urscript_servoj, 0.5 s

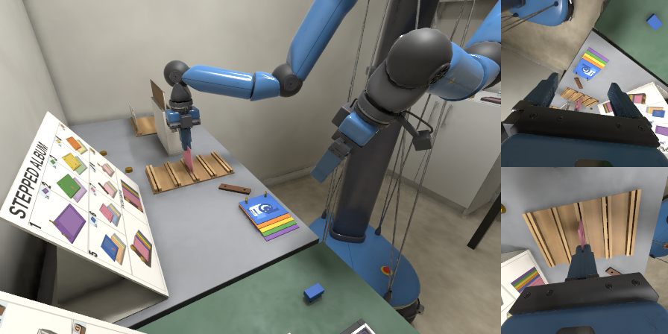R joints 73 20 80 0 -100 -113, 220 -673 102, 0 0 -100, -64 77 0, 2. L joints -42 41 62 25 -100 -71, 451 -250 216, -27 -33 -91, 87 -49 -8, 94. Torso joints 732. Base. Camera 916 -334 458, -85 -15 -50, -18 98 2
servoj([1.2729, 0.3504, 1.3905, -0.0009, -1.7417, -1.9712]) # right
rq_move(250) # right
servoj([-0.7388, 0.7109, 1.0794, 0.4434, -1.7458, -1.2424]) # left
rq_move(0) # left
set_torso([0.732])
set_base([0.000, 0.000, 0.0000])

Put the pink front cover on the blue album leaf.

servoj([1.2550, 0.3552, 1.4351, -0.0291, -1.7976, -1.9764]) # right
rq_move(255) # right
set_base([0.000, 0.000, 0.0001])
